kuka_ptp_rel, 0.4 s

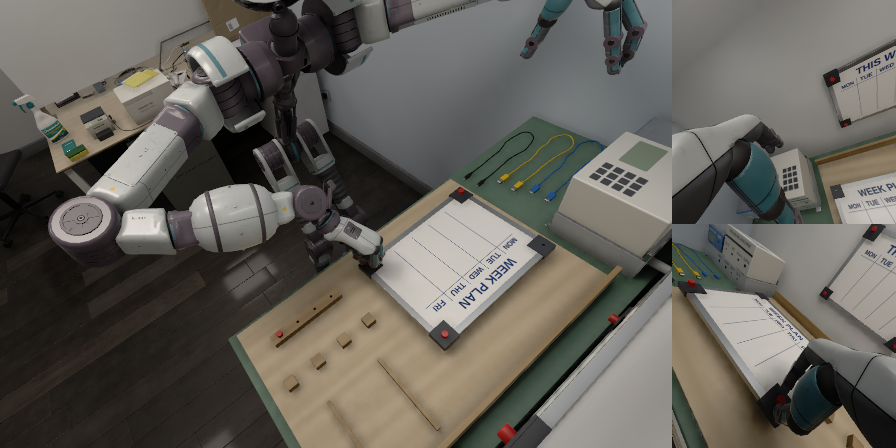R joints 113 62 -112 136 36 -54 68, 548 -143 72, 3 3 -100, 90 43 3, 5, tips 22 40 152, 25 75 155, 9 56 79. L joints 126 49 -66 104 70 -105 62, 720 244 521, 0 0 -100, -97 -26 0, 119, tips 22 14 152, 30 -130 154, 6 -130 154. Torso joints 471. Base. Camera 1022 -424 891, -59 27 -76, 59 79 -18

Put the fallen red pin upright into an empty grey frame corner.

R: PTP_REL {A1 0.58, A2 0.18, A3 0.27, A4 0.26, A5 0.94, A6 -0.24, A7 -0.41}
R: GRIP(12.5)
R: SET_thumb({thumb_x 0.0, thumb_y -5.0, thumb_z 0.6})
R: SET_index({index_x -1.6, index_y 4.2, index_z -0.5})
R: SET_middle({middle_x 0.0, middle_y -1.1, middle_z 8.1})
